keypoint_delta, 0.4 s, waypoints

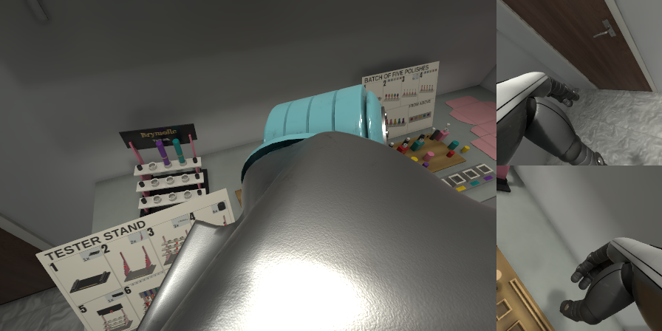R 222 549 570, 4 100 3, -60 0 80, 29, tips 15 25 124, 21 69 125, 4 69 126. L -475 198 -163, 0 100 0, 95 0 -32, 96, tips 15 12 123, 21 -106 124, 4 -106 125. Base. Head -71 50. Camera 750, 0 76 65, 100 0 0

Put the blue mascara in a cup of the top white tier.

R626553515490499494517500499t500500500i500499500m500500500 L500500500 B500500500
